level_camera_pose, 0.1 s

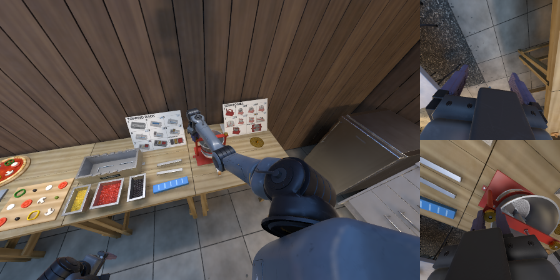R -102 731 677, -1 100 0, 60 0 80, 27. L -409 733 -21, 0 100 0, 28 0 96, 94. Base. Head -74 48. Camera 1749, 0 74 67, 100 0 0
R474683419499600500560500580027 L398683245500600500528500596094 B500500500 E500500

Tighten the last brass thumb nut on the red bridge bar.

R475682419500600500588500547021 E501500
